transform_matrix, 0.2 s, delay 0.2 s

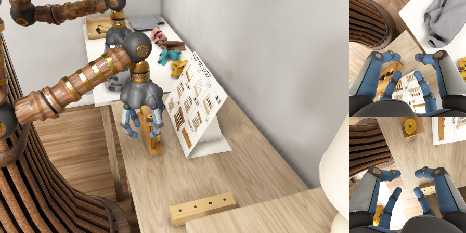R 381 -190 221, 1 0 -100, 46 -89 0, 59, tips 0 -40 179, 40 0 179, 0 39 179, -40 0 179. L 384 329 221, -1 0 -100, -12 99 0, 60, tips 0 40 179, 39 0 179, 0 -40 179, -39 1 179. Base. Camera 256 -1028 836, 22 80 -56, 96 -27 -2
right matrix: 0.887 0.461 0.005 0.381 0.461 -0.887 0.002 -0.190 0.006 0.001 -1.000 0.221; gripper: 0.059; thumb: 0.000 -0.040 0.179; index: 0.040 0.000 0.179; middle: 0.000 0.039 0.179; ring: -0.040 0.000 0.179
left matrix: -0.993 -0.119 -0.006 0.384 -0.119 0.993 0.001 0.329 0.006 0.002 -1.000 0.221; gripper: 0.060; thumb: 0.000 0.040 0.179; index: 0.039 0.000 0.179; middle: 0.000 -0.040 0.179; ring: -0.039 0.001 0.179
base: 0.000 0.000 0.000

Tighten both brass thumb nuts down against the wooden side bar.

done
